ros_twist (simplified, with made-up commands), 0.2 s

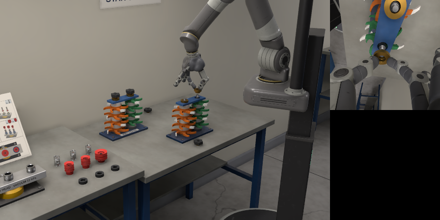R 441 -39 261, -5 -29 -96, 97 -22 2, 15, tips 0 -25 176, 30 107 171, 0 14 179, -30 95 176. Base. Camera -155 1955 903, 34 -87 -35, -93 -36 1

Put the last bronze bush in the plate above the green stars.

twist: {linear: {x: -0.001, y: -0.001, z: -0.057}, angular: {x: 0.00, y: 0.00, z: 0.00}}
gripper: {position: 0.000}
thumb: {thumb_x: 0.000, thumb_y: 0.000, thumb_z: 0.000}
index: {index_x: 0.000, index_y: 0.000, index_z: 0.000}
middle: {middle_x: 0.000, middle_y: 0.000, middle_z: 0.000}
ring: {ring_x: 0.000, ring_y: 0.000, ring_z: 0.000}
cmd_vel: {linear: {x: 0.000, y: 0.000}, angular: {z: 0.00}}
